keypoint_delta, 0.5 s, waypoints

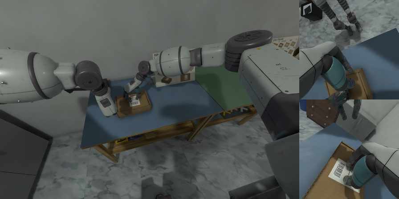R -121 552 500, 0 100 0, -96 1 -29, 29, tips 21 33 153, 30 82 154, 6 82 154. L -218 458 348, -15 79 59, -46 -58 67, 14, tips 18 -25 153, 25 -64 155, 9 -55 79. Base. Head -13 48. Camera 646, 0 75 66, 100 0 0

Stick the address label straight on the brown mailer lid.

R503492494505499501497499499t500500501i500503501m500501500 L500502502499500499499499499t500500500i500500500m500500500 B500500500 E500500
